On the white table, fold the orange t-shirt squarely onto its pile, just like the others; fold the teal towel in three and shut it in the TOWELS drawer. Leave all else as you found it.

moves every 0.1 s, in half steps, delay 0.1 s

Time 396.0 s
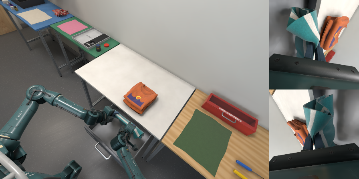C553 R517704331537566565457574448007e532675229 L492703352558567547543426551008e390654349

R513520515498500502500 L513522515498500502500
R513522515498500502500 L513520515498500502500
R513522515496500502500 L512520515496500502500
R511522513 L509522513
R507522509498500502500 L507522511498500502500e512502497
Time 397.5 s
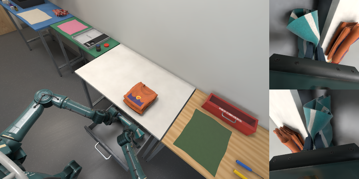C553 R521721335532573560453567443007e530681232 L496720356554573542547433557008e395661348

R486520481492500505500 L484520481493500507500
R484524481493500507500 L484520483492500505500
R484524481493500507500 L484522481493500507500
R486524481493500507500 L484524481493500507500
R486524481493500507500 L484526481493500507500
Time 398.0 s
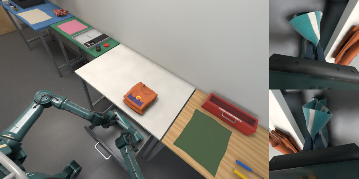C553 R516727330528579555449561439007e530682230 L491726351549579537551439561008e394663349

R484524483491500507500 L484526483493498507500
R486524483491500507500 L486524483493500507500
R488522485493500507500 L486522483493500507500
R488522485493500507500 L487520485493500507500
R488522485493502507500 L487520487493500507500
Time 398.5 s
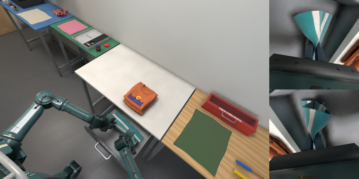C553 R513734325523584550446553435007e530685229 L487733347545584532554446565008e394665349

R488522485493502507500 L489522487493500507500e500502500
R489520487493500507500 L489520489493500507500e502498500
R491520489492500505500 L491520489493500507500
R493518489492500505500 L491518489493500507500
R493516491493500507500 L491516491493500507500
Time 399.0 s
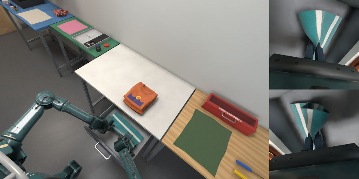C553 R510740322519588544443546432007e530687229 L485738343540588526557454568008e394666348

R495510494494500505500 L493510495
R498504498 L498504498
hold
hold
hold
R500500500500500500511 L500500500500498500510
